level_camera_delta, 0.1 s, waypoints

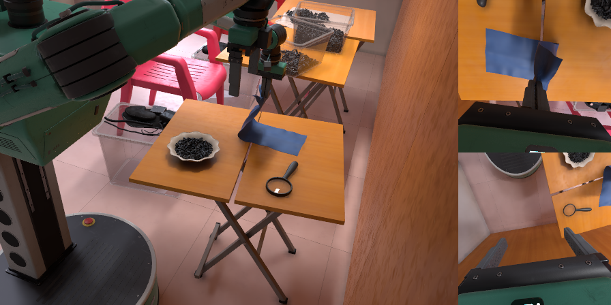R 55 375 794, 0 100 0, 36 0 93, 110. L 170 665 1292, -1 100 0, -93 -1 36, 3. Camera 1453, 4 58 81, 100 -6 0

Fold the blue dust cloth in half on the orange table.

R500500500500500500500 L564559469500505499503
